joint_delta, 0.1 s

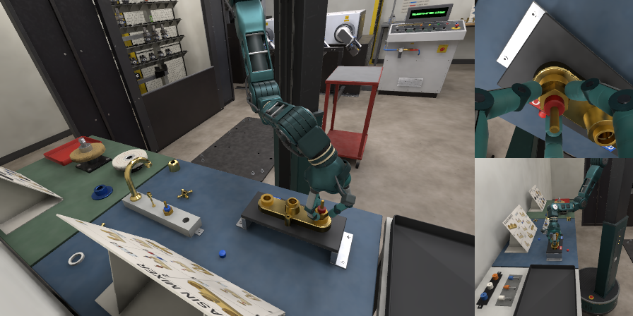R joints -80 26 75 33 -79 123, 105 488 117, 0 0 -100, 74 -68 0, 29, tips 0 -23 151, 19 11 152, -21 12 152. Torso joints 845. Base. Camera 408 827 568, -23 -81 -54, -94 34 -10

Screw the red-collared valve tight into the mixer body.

R500500500500500500502t500500500i501501499m499501499 B500500500
